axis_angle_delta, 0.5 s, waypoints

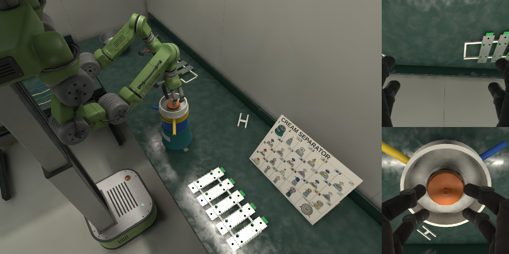R 470 -132 1100, 2 0 -100, 0 100 0, 47, tips 19 -32 147, 18 31 147, -18 31 146, -18 -31 146. L 580 149 1126, 42 -1 -91, 0 100 -1, 126, tips 19 72 146, 18 -72 146, -18 -72 146, -18 70 147. Base. Camera 70 -902 1919, 35 54 -77, 83 -56 -2

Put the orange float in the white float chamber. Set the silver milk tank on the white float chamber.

right position: 5.5 -0.3 1.8; rotation: -0.02 -1.00 0.00 12.2; gripper: 5.0; thumb: 0.0 -0.1 0.0; index: 0.0 0.2 0.0; middle: 0.0 0.2 0.0; ring: 0.0 -0.2 0.0
left position: 0.0 0.0 0.0; rotation: 0.92 0.39 -0.07 0.3; gripper: 9.3; thumb: 0.0 -1.5 0.0; index: 0.0 2.3 0.0; middle: 0.0 2.3 0.0; ring: 0.0 -2.3 0.0
base: 0.0 0.0 0.0
